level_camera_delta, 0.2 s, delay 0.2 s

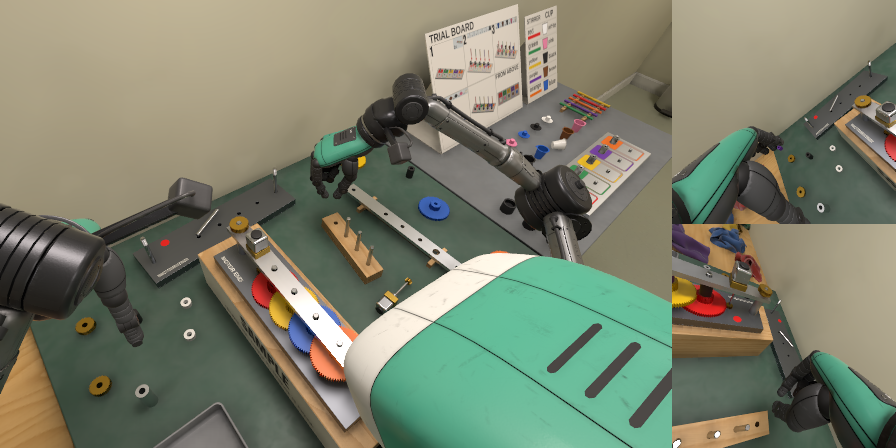R 30 485 503, 0 100 1, -100 0 2, 0, tips 15 35 124, 16 57 125, 6 44 74, -10 40 66, -22 40 59. L -211 373 210, 0 100 0, 62 0 -78, 96, tips 15 12 123, 21 -106 124, 4 -106 125, -13 -107 122, -28 -104 102. Base. Camera 621, 6 75 66, 100 -8 0

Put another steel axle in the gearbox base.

R537523486499497500501t500500500i500500501m500500500r500500500l500500500 L500500500500500500500 B500500500
